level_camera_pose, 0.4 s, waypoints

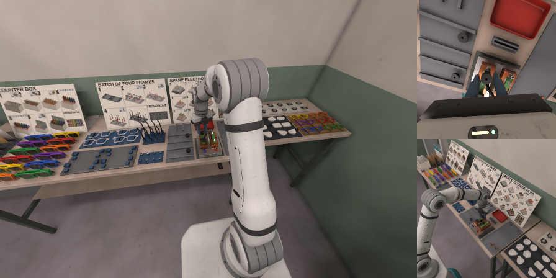R -36 524 595, 0 100 0, 84 0 54, 30. Base. Camera 616, 0 70 71, 100 0 0
R491631399500600500584500554030 B500500500

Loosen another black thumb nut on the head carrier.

R491631399500600500583500555020
